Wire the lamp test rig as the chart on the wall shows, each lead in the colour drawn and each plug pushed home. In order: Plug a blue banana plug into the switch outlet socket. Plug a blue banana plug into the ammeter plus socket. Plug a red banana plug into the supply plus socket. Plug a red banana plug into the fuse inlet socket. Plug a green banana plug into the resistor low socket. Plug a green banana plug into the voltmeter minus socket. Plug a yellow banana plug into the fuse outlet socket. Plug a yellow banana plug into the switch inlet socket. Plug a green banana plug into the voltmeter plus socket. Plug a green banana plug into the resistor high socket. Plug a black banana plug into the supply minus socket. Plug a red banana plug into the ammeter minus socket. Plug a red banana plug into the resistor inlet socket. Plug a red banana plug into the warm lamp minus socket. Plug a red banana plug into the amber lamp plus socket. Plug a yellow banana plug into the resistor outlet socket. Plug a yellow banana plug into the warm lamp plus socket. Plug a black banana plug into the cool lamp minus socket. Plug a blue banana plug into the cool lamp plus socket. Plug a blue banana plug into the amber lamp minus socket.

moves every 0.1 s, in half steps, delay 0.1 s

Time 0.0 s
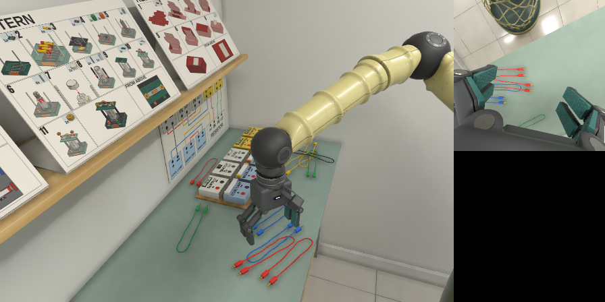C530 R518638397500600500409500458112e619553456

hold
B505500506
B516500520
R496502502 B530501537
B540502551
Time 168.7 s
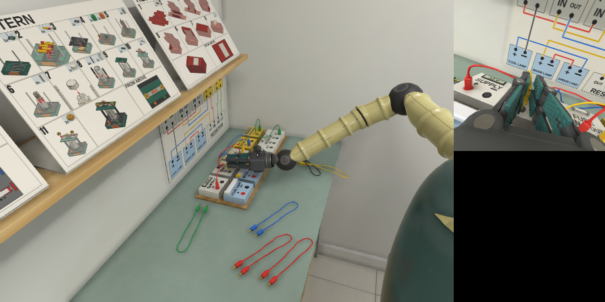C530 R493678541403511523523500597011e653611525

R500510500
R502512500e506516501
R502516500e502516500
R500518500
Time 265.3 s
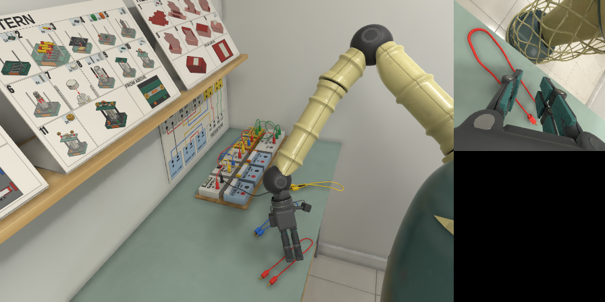C530 R539690426519591463496463407036e601555494

R490508483514462515500e475508493
R486506483514466517500e479508492
R484504482512468515500e479508492
R484500482510470515500e481506492
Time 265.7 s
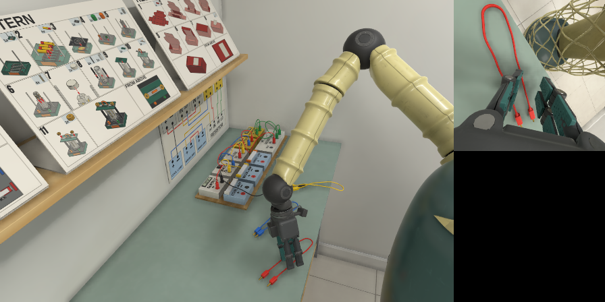C530 R537692422516596478526474407036e596556493

R482500484510472515500e483506494
R480500484510474515500e483506494
R480498484507476513500e485506494
R482498484507478511500e487506495
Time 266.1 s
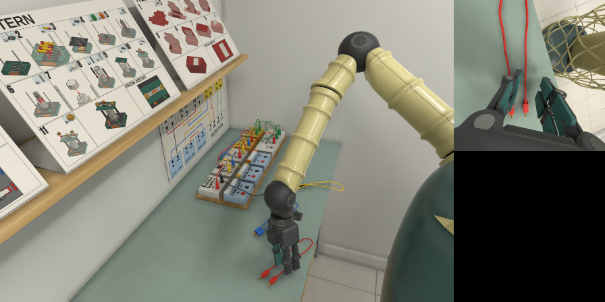C530 R533692418509599488548485414036e591558491

R484498486507482511500e487506495
R487498487505484512500e490504497
R487496487505486510500e492502497
R489496489503488508500e494504497
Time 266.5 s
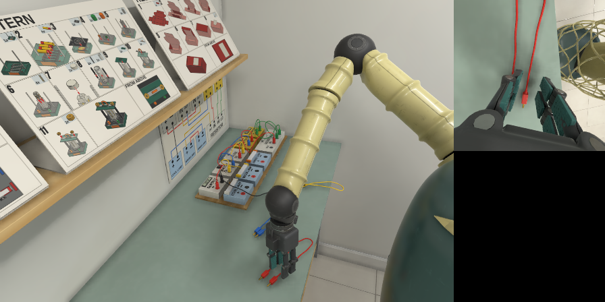C530 R529692415502600494562494421036e589559490

R491498491503490506500e496502498
R493498493503492506500e496502498
R493498495e498502500
R496498498500498502500
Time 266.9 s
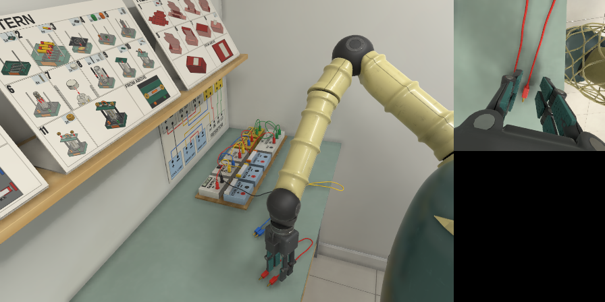C530 R527691413497600496568499427036e587560490

hold
hold
R502500500500500500484
R502502500
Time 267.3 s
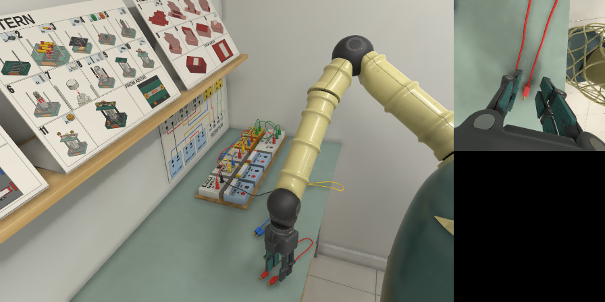C530 R526691413496600496569500427036e587560490

R500506500500498500500
R500510500500496500500
R500512500
R500512498
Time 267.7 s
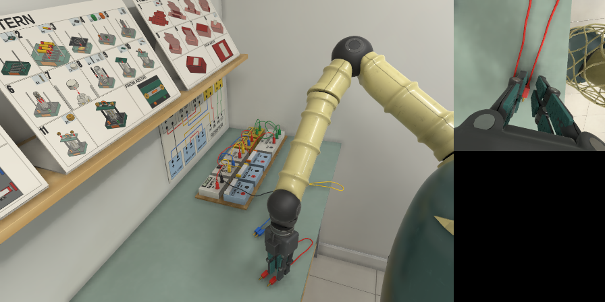C530 R526692413496600496570500428020e587561490

R500510498
R500510498
R500510500
R500510500
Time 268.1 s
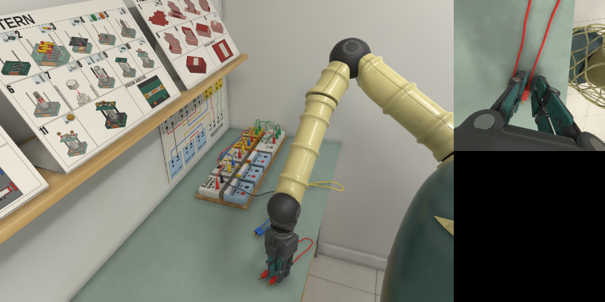C530 R527695413497600496570500428020e585562489

R500510498
R500510500e494510503
R500510502e496510504
R500500500e500498498
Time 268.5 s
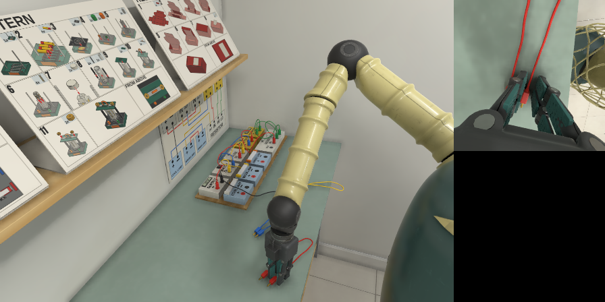C530 R526697412496600496570500429020e584563489

hold
hold
hold
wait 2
R500500502500500500480
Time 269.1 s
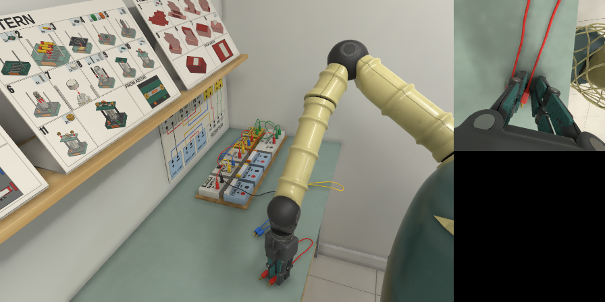C530 R526697413496600496570500428020e584563489

hold
hold
hold
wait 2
R498482498
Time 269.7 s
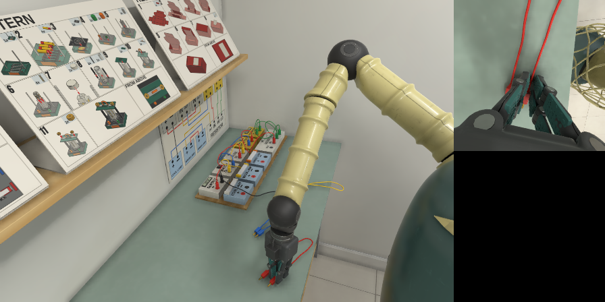C530 R527697413496600496570500428011e584563489

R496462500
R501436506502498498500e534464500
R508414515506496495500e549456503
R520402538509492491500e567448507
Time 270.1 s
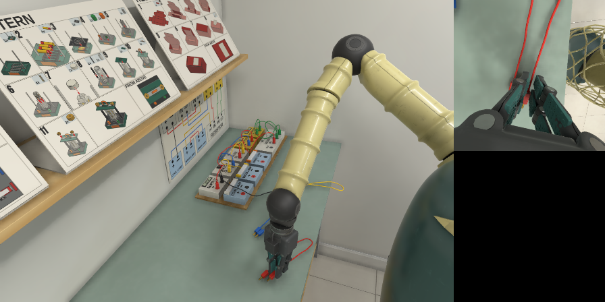C530 R526686414497600497571500429011e592555489

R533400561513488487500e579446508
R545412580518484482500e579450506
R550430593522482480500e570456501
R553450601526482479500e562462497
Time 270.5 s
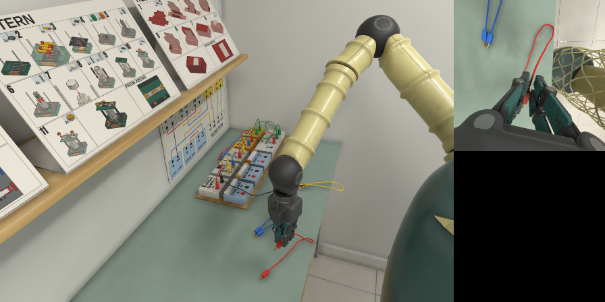C530 R533668426505600506576500435012e605546491

R555464605528480479500e556466496
R557474607528480481500e550470495
R557480607528480483500e546472493
R557486605528480483500e543474491
